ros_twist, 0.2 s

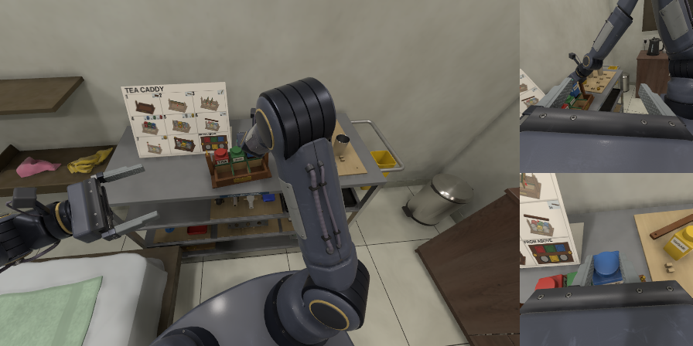R 634 -249 154, 78 -25 -57, -30 -95 1, 40. L 364 96 329, 11 -99 -7, -98 -9 -20, 110. Base. Camera 43 -30 691, 58 -25 -77, -39 -92 0

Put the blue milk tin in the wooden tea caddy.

right_twist: {linear: {x: -0.007, y: 0.002, z: -0.024}, angular: {x: 0.00, y: 0.00, z: 0.00}}
right_gripper: {position: 0.026}
left_twist: {linear: {x: 0.000, y: 0.000, z: 0.000}, angular: {x: 0.00, y: 0.00, z: 0.00}}
left_gripper: {position: 0.110}
cmd_vel: {linear: {x: 0.000, y: 0.000}, angular: {z: 0.00}}
